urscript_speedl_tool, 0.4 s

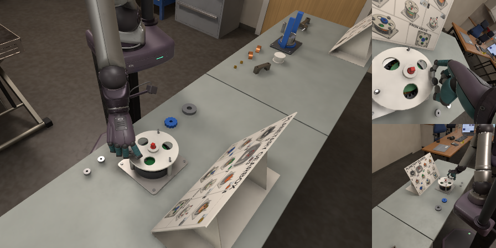R -128 653 508, 0 100 0, 24 0 -97, 3, tips 5 34 106, 30 60 108, 6 45 70, -10 42 63, -22 40 56. Base. Camera 1518, 5 71 70, 100 -7 0

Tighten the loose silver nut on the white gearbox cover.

speedl(in_tool([0.000, 0.000, 0.000, 0.00, 0.00, 0.00]), a=5)
rq_move(255)
set_thumb([0.012, 0.002, -0.001])
set_index([-0.006, -0.007, -0.001])
set_middle([0.000, 0.000, 0.000])
set_ring([0.000, 0.000, 0.000])
set_little([0.000, 0.000, 0.000])
set_base([0.000, 0.000, 0.000])
